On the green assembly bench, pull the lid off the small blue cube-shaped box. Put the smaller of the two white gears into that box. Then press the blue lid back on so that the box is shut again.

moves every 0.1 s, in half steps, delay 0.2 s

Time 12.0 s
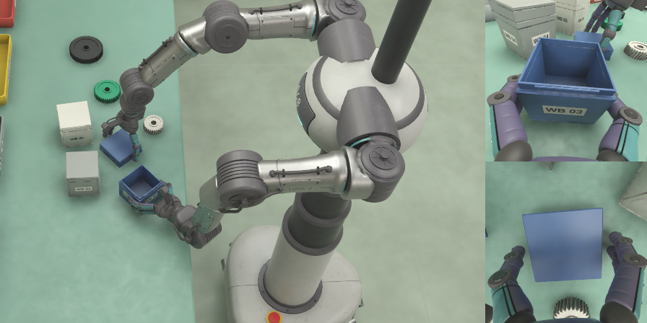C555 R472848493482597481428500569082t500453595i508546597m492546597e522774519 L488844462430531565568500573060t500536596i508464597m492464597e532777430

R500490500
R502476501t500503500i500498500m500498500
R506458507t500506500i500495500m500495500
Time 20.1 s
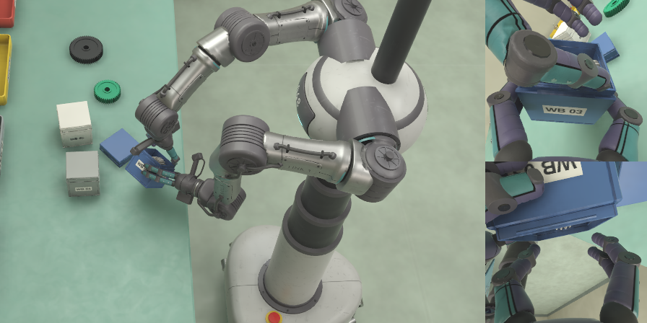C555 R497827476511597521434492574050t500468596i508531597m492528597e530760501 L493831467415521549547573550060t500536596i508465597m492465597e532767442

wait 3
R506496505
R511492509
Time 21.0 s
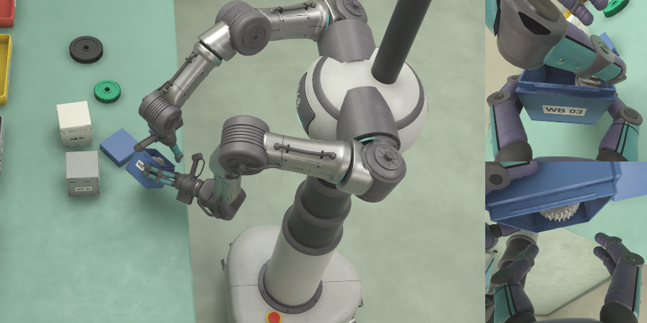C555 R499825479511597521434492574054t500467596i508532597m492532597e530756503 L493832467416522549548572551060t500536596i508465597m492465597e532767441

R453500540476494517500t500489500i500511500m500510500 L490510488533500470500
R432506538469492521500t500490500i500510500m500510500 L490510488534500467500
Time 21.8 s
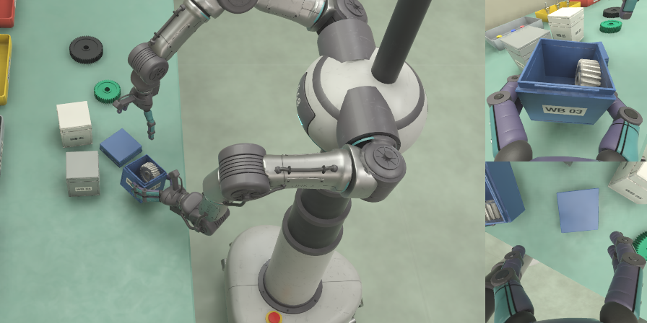C555 R479826494486598487429499570082t500453596i508546597m492546597e525754525 L489836463427530561567517572060t500536596i508464597m492464597e532770428

R498530501 L497530497
R500518500 L499532498502500499500
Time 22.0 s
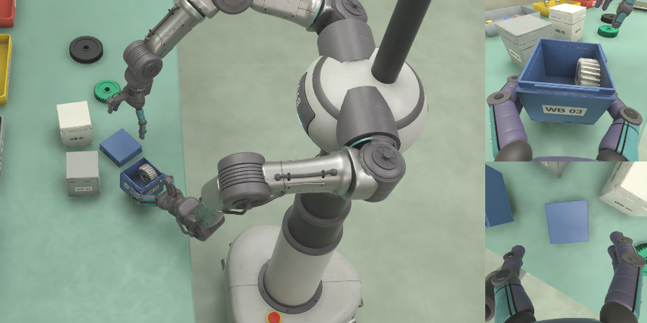C555 R475830496483597481428501569082t500453596i508546597m492546597e523759528 L488839462430531564568504573060t500536596i508464597m492464597e532772426

R500508500 L500520500
R502502499
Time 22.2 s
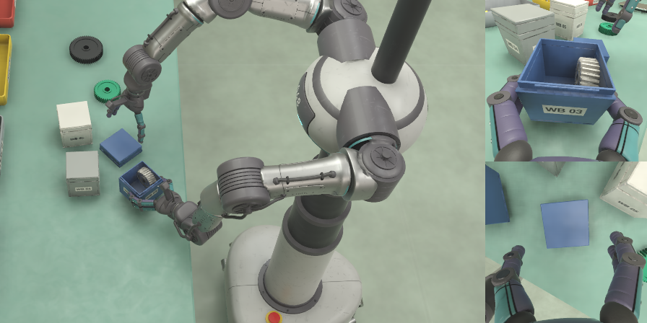C555 R475833496482597481428501569082t500453596i508546597m492546597e523761528 L488842462431531565568500573060t500536596i508464597m492464597e532775425

hold
hold
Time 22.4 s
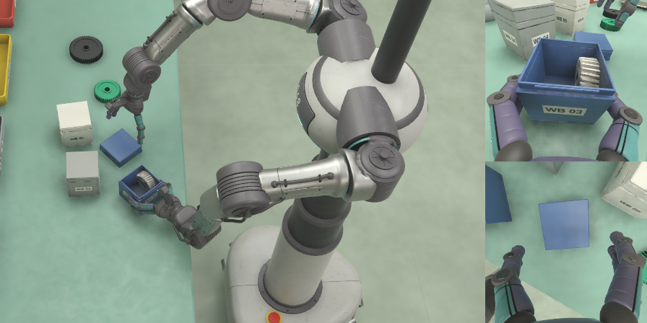C555 R475834496482597481428500569082t500453596i508546597m492546597e523762527 L488844462431531565568500573060t500536596i508464597m492464597e532778426

R494532493500498500500
R490562488
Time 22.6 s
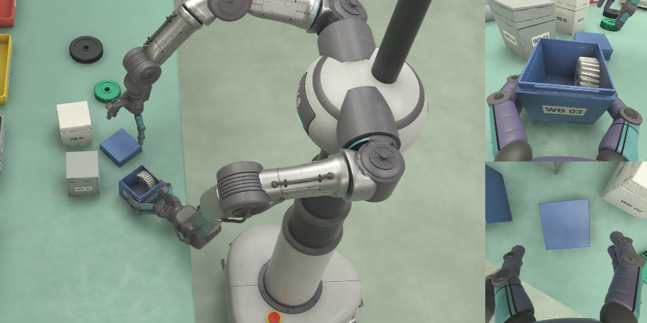C555 R475834496482597481428500569082t500453596i508546597m492546597e523762527 L488844462430531565568500573060t500535596i508464597m492464597e532778426

R490564486 L500500500
R493548490
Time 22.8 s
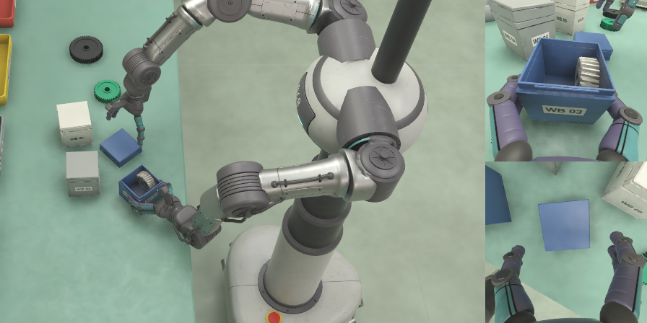C555 R475837495482597481428500569082t500453596i508546597m492546597e522765526 L488844462430531565568500573060t500535596i508464597m492464597e532778426

R496526495
hold
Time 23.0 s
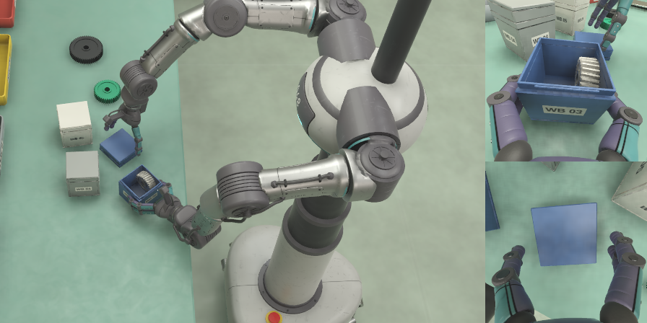C555 R473844494483597481427501569082t500453596i508546597m492546597e522772524 L488844462430531565568500573060t500536596i508464597m492464597e532778426

R500500500
Rt500502500i500498500m500499500
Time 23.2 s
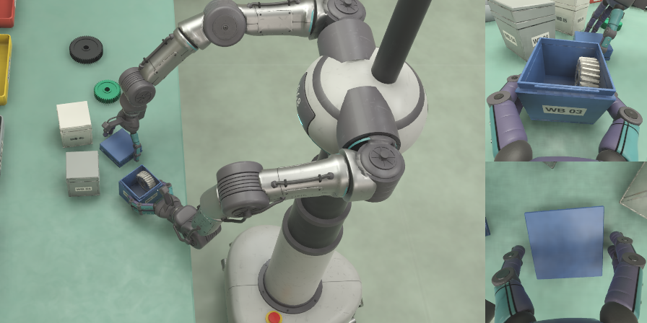C555 R473848493483597481427501569082t500453596i508546597m492546597e522776522 L488844462430531565568500573060t500536596i508464597m492464597e532778426

R500500500t500506500i500495500m500495500
Rt500509500i500492500m500492500
Rt500510500i500490500m500490500
Rt500509500i500490500m500489500
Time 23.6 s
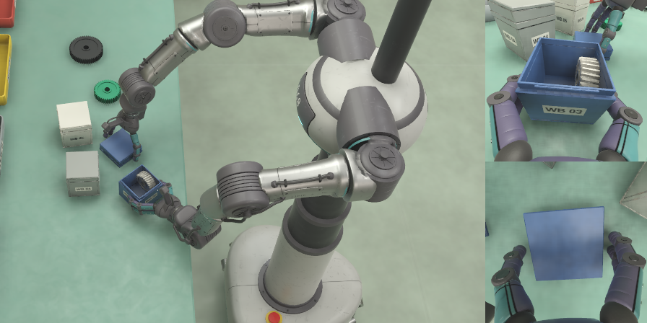C555 R473848493482597481427500569078t500455596i508544597m492545597e522776522 L488844462430531565568500573060t500536596i508464597m492464597e532778426

Rt500507500i500496500m500496500
Rt500503501i500495500m500495500
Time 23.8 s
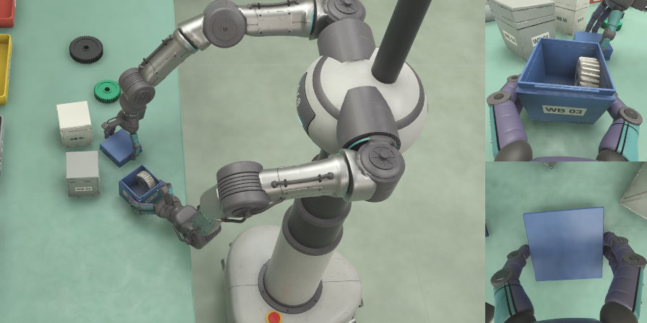C555 R473848493482597481427500569066t500461596i508538597m492539597e522776522 L488844462430531565568500573060t500536596i508464597m492464597e532778426

Rt500521500i500482500m500483500
Rt500536493i500470496m500470496
Rt500541489i500467494m500468494
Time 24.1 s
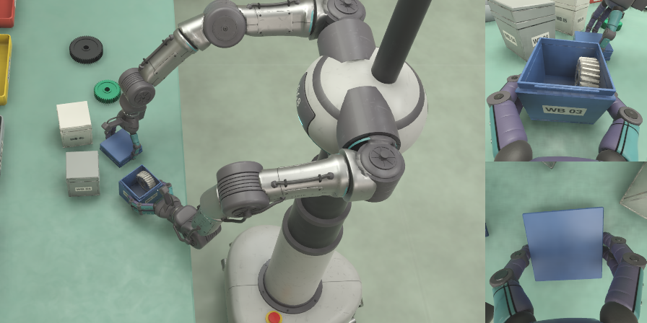C555 R473848493482597481427500569063t500462596i508536597m492536597e522776522 L488844462430531565568500573060t500536596i508464597m492464597e532778426

Rt500541487i500465492m500466492
Rt500542486m500465492
hold
Rt500541486
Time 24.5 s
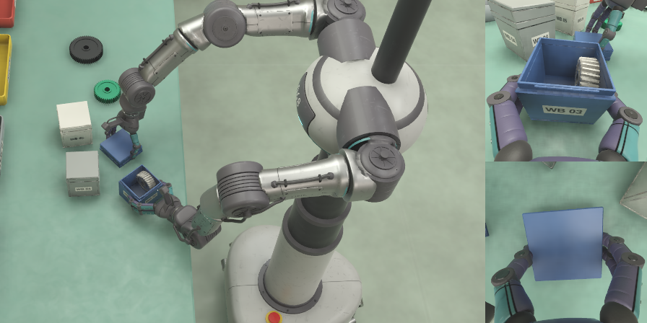C555 R473848493482597481427500569059t500464596i508535597m492535597e522776522 L488844462430531565568500573060t500536596i508464597m492464597e532778426

Rt500539487i500466492m500466492
R501496498t500537489i500468493m500468493
R504474493t500536490i500469494m500469494
R506450486t500535491i500470494m500470494e501454504
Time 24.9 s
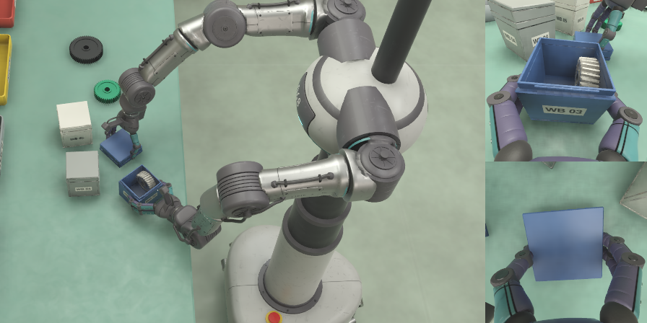C555 R473848493482597481427500569059t500464596i508535597m492535597e522776522 L488844462430531565568500573060t500536596i508464597m492464597e532778426

R514426469t500534492i500471495m500471495e506434498
R522414452e511426487
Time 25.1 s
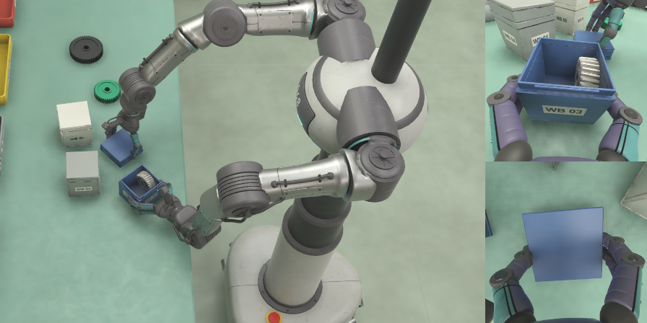C555 R473846492482597481427500569059t500464596i508535597m492535597e522774522 L488844462430531565568500573060t500536596i508464597m492464597e532778426

R531428435t500533493i500472495m500472495e514438469
R536456421e515464452
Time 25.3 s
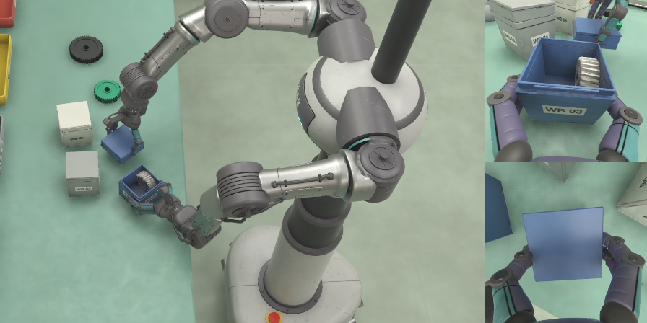C555 R474838489482597481427500569060t500464596i508535597m492535597e522767522 L488844462430531565568500573060t500536596i508464597m492464597e532778426

R540482414e515486444
R538500416e515502444
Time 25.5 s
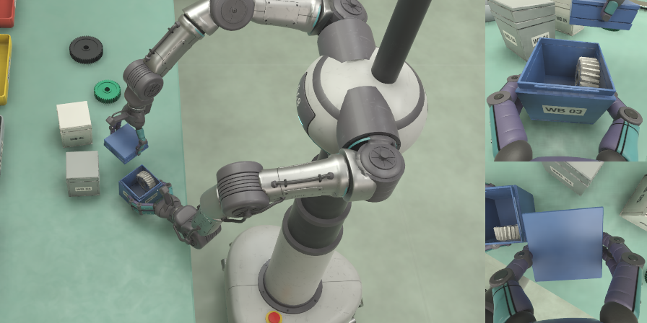C555 R477830483482597481427500569060t500464596i508535597m492535597e524760519 L488844462430531565568500573060t500536596i508464597m492464597e532778426

R528512440e510512455
R517516464e506514471
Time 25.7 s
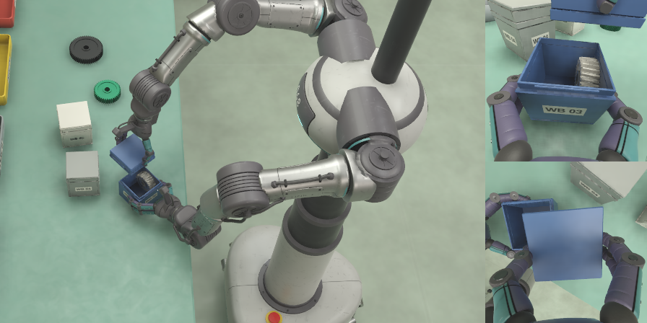C555 R482828473482597481427500569060t500464596i508535597m492535597e525758513 L488844462430531565568500573060t500536596i508464597m492464597e532778426

R506512486e502510485
Re499504498
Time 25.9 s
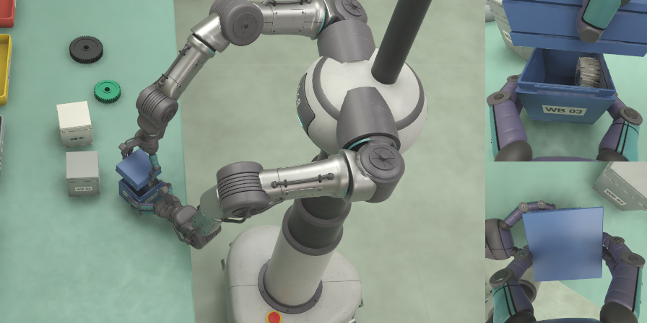C555 R485829466482597481427500569060t500464596i508535597m492535597e527759508 L488844462430531565568500573060t500536596i508464597m492464597e532778426

hold
hold
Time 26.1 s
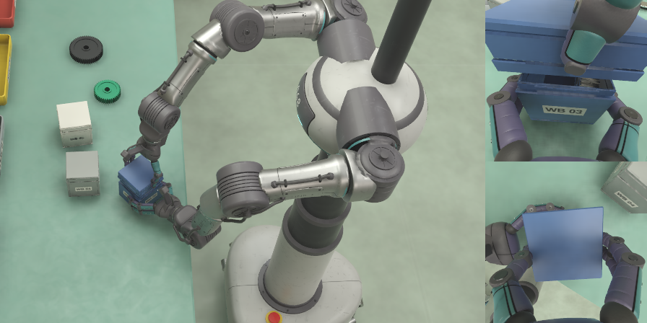C555 R486830464482597481427500569060t500464596i508535597m492535597e527761506 L488844462430531565568500573060t500536596i508464597m492464597e532778426

R500508500
R502516501
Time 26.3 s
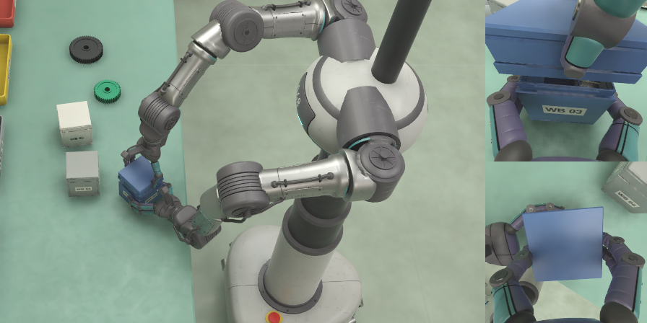C555 R486831464483597481428501569060t500464596i508535597m492535597e527761506 L488844462430531565568500573060t500536596i508464597m492464597e532778426

R502516501
R500514500
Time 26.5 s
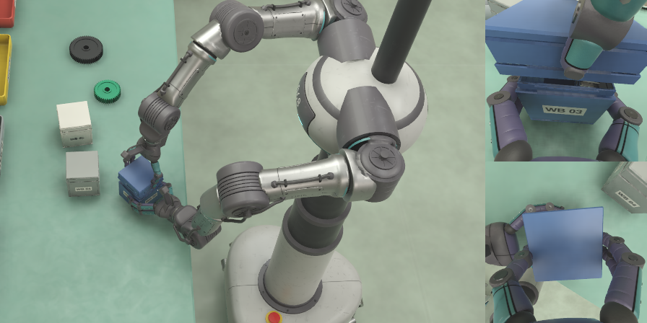C555 R486831464483597481428501569060t500464596i508535597m492535597e527761506 L488844462430531565568500573060t500536596i508464597m492464597e532778426

R500514500
R500512500
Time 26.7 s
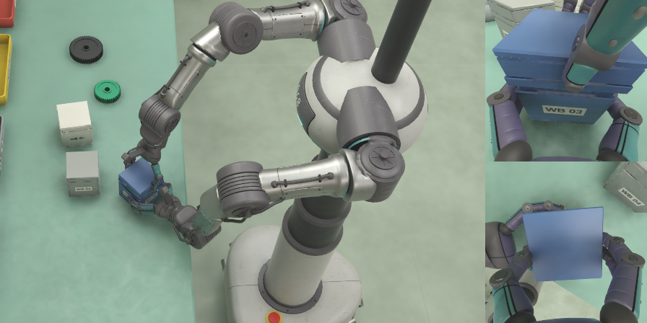C555 R486833465482597481427500569060t500464596i508535597m492535597e527762506 L488844462431531565568500573060t500536596i508464597m492464597e532778426

hold
Rt500532494i500473496m500473496
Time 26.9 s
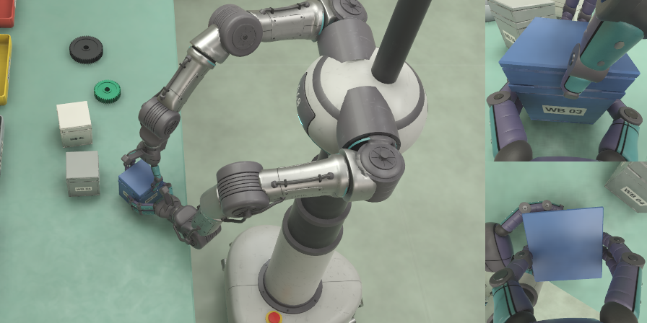C555 R486835465482597481427500569060t500464596i508535597m492535597e527763506 L488844462430531565568500573060t500535596i508464597m492464597e532778426

R502500499t500531494i500474496m500474496
R502494499t500530495m500474497
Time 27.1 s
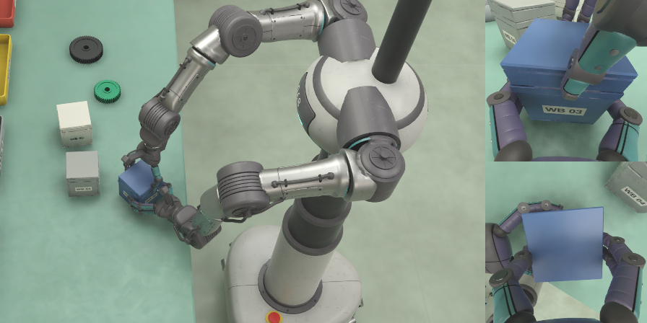C555 R486835465482596481428500569060t500464596i508535597m492535597e527764506 L488844462430531565568500573060t500535596i508464597m492464597e532778426

Ri500474497m500475497
hold
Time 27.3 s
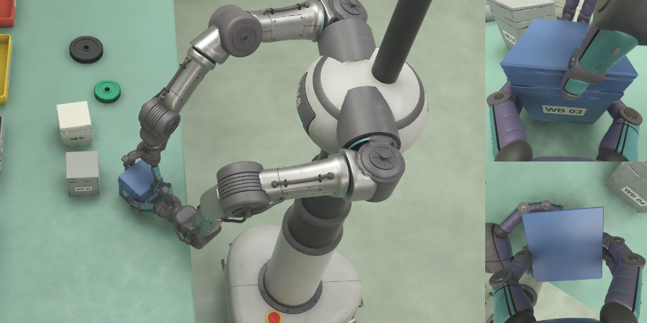C555 R486835465482597481427500569060t500464596i508535597m492535597e527763506 L488844462431531565568500573060t500535596i508464597m492464597e532778426

hold
R500496500t500516500i500487500m500487500
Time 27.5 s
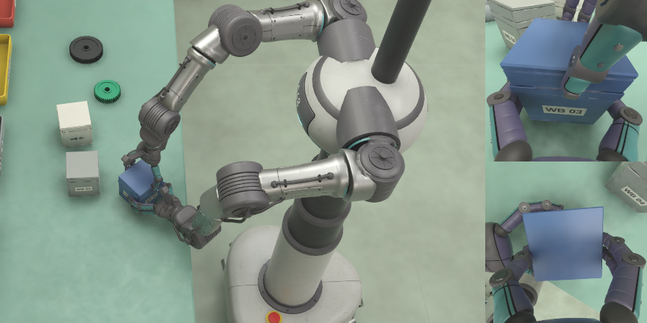C555 R486835464482597481427500569060t500464596i508535597m492535597e527763506 L488844462431531565568500573060t500536596i508464597m492464597e532778426

Rt500499500i500499500m500499500
Ri500501500m500501500
hold
Rt500501500i500501500m500501500
Rt500499500
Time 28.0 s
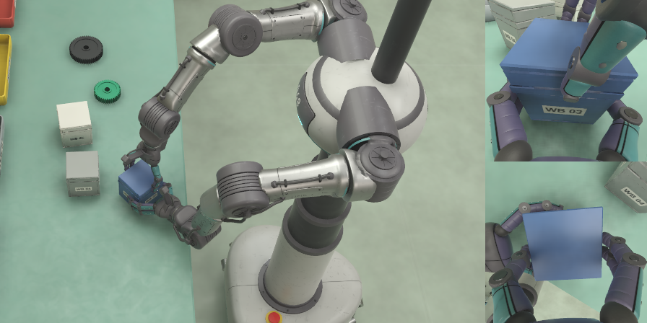C555 R486834464482597481427500569064t500462596i508537597m492537597e527763506 L488844462431531565568500573060t500535596i508464597m492464597e532778426

Rt500495500i500504500m500504500
Rt500491499i500507500m500507500
Rt500491500i500509500m500509500
Rt500495500i500506500m500506500
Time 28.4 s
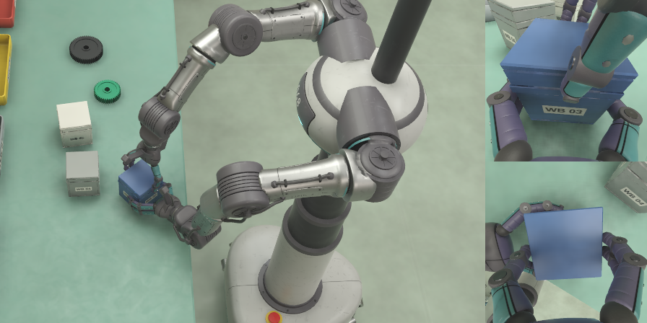C555 R486834464482597481427500569067t500460596i508538597m492538597e527763506 L488844462430531565568500573060t500535596i508464597m492464597e532778426

Ri500502500m500502500
Rt500501500
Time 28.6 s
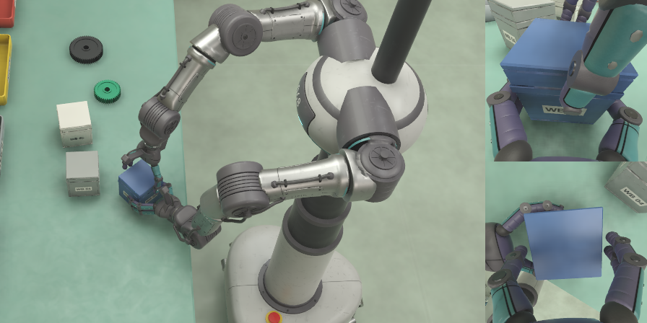C555 R486834464482597481427500569079t500454595i508544597m492544597e527763506 L488844462430531565568500573060t500535596i508464597m492464597e532778426

R502490501
R506474505
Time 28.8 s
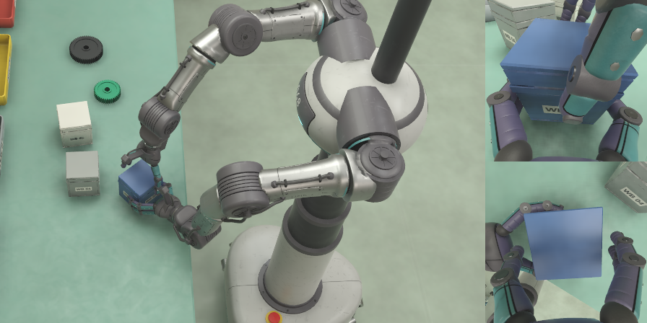C555 R486834464482597481427500569083t500452596i508547597m492547597e527763506 L488844462430531565568500573060t500535596i508464597m492464597e532778426

R511450516
R518426532
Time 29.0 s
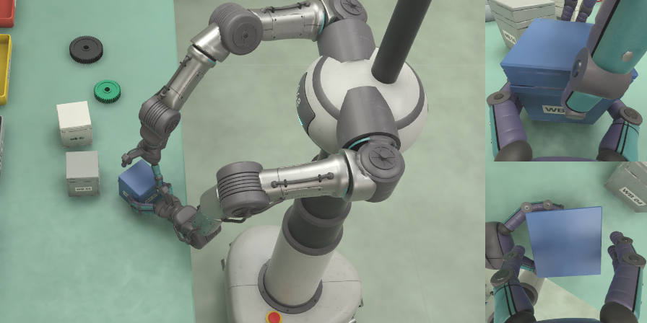C555 R486833465482597481427500569082t500453596i508546597m492546597e527762506 L488844462430531565568500573060t500535596i508464597m492464597e532778426

R526418555 L500494500
R532426576e525414572 L502484499
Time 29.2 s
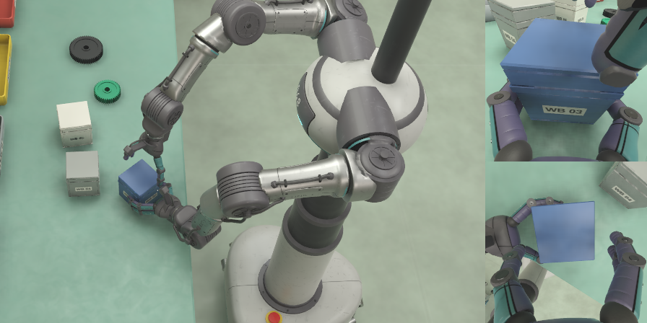C555 R487827467482597481427500569082t500453596i508546597m492546597e527757508 L488844462430531565568500573060t500535596i508464597m492464597e532778426

R534436588e530426581 L497474490500490500500
R534442588e535438579 L486470473500472500500
